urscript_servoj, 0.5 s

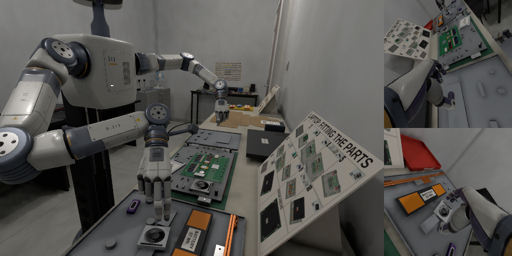R joints 33 45 -47 114 10 -114 99, 504 -327 64, 6 -12 -99, 46 -88 13, 77, tips 15 1 125, 24 93 126, 6 93 125, -10 40 66, -21 39 59. L joints 107 67 -132 96 -46 45 107, 495 323 91, 0 0 -100, -27 96 0, 34, tips 15 -13 109, 15 -80 110, 6 -44 75, -10 -40 66, -21 -39 60. Torso joints 711. Base. Camera 693 -665 380, -32 90 -30, 94 34 3
servoj([0.5763, 0.7860, -0.8231, 1.9937, 0.1741, -1.9860, 1.7315]) # right
rq_move(50) # right
set_thumb([0.015, 0.001, 0.125]) # right
set_index([0.024, 0.093, 0.126]) # right
set_middle([0.006, 0.093, 0.125]) # right
set_ring([-0.010, 0.040, 0.066]) # right
set_little([-0.021, 0.039, 0.059]) # right
servoj([1.8616, 1.1728, -2.2971, 1.6754, -0.7980, 0.7771, 1.8638]) # left
rq_move(165) # left
set_thumb([0.015, -0.013, 0.109]) # left
set_index([0.015, -0.080, 0.110]) # left
set_middle([0.006, -0.044, 0.075]) # left
set_ring([-0.010, -0.040, 0.066]) # left
set_little([-0.021, -0.039, 0.060]) # left
set_torso([0.711])
set_base([0.000, 0.000, 0.0000])

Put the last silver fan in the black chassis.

servoj([0.6115, 0.8263, -0.9084, 1.8985, 0.2270, -2.0147, 1.9530]) # right
rq_move(49) # right
set_little([-0.021, 0.039, 0.060]) # right
rq_move(166) # left
